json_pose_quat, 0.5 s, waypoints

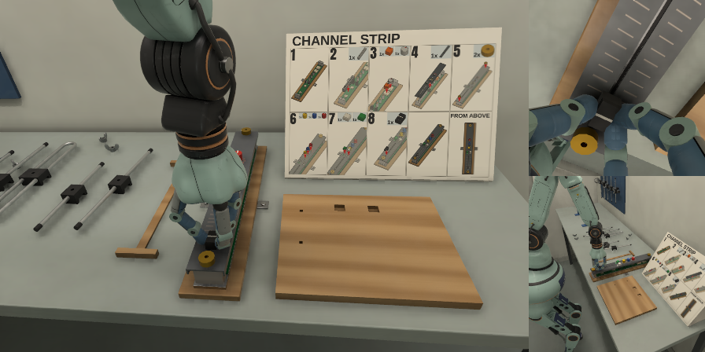R 295 -14 58, 0 0 -100, 28 -96 0, 7, tips 0 -25 146, 5 2 147, -5 2 147. Base. Camera -8 -226 404, 76 34 -56, 38 -92 -5
{"arm": {"position": [0.295, -0.014, 0.058], "rotation": [0.000, 0.990, 0.142, 0.001], "gripper": 0.007, "thumb": [0.000, -0.025, 0.146], "index": [0.005, 0.002, 0.147], "middle": [-0.005, 0.002, 0.147]}, "base": [0.000, 0.000, 0.000]}

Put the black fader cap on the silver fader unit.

{"arm": {"position": [0.294, -0.014, 0.060], "gripper": 0.019, "thumb": [0.000, -0.007, 0.138], "index": [-0.020, -0.011, 0.127], "middle": [0.020, -0.011, 0.127]}}
